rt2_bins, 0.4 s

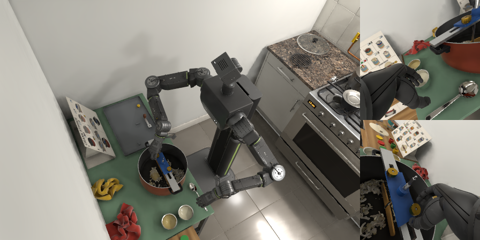R 492 12 180, 0 0 -100, 83 55 0, 40, tips 13 13 105, 20 66 105, 5 66 105, -8 34 56, -18 33 50. L 371 357 123, 0 -24 -97, -100 0 0, 35, tips 13 -15 105, 18 -63 105, 3 -63 105, -10 -64 102, -24 -66 92. Base. Camera 820 720 1620, -33 -49 -81, -88 48 6

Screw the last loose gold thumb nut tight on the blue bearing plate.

0 128 128 126 128 128 128 129 128 128 128 128 128 128 128 128 128 128 128 128 128 128 128 128 128 128 128 128 128 142 128 128 128 128 128 128 128 128 128 128 128 128 128 128 128 128 128 128
